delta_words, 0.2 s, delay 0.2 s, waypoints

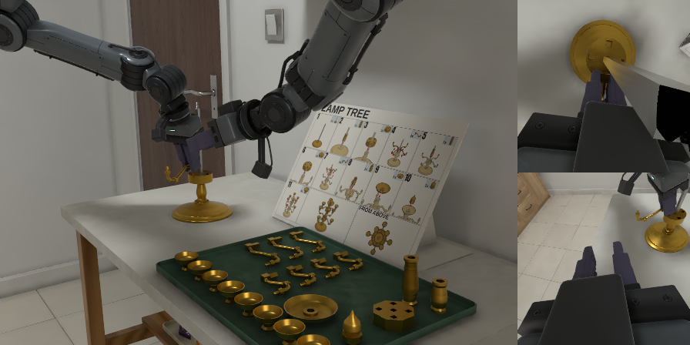R -113 216 1083, -74 38 55, 59 0 80, 27. L -165 321 1347, 18 94 29, 85 0 -53, 11. Base. Camera 450, -1 25 97, 100 2 0

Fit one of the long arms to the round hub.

R down 1 away 1 tipaway 0 L down 4 close 11 B500501500
